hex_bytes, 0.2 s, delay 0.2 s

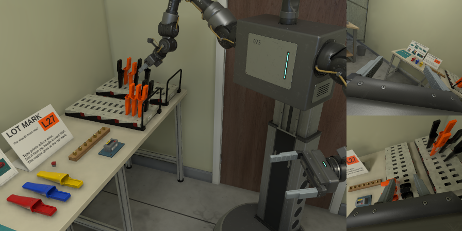R -184 574 1575, -67 67 31, 43 0 90, 49. L 261 534 619, -100 7 -6, -7 -16 98, 110. Base. Camera 871, -2 49 87, 100 4 0

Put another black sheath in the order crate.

8008058008008008008E080180580B800800800000A9A7E26C8
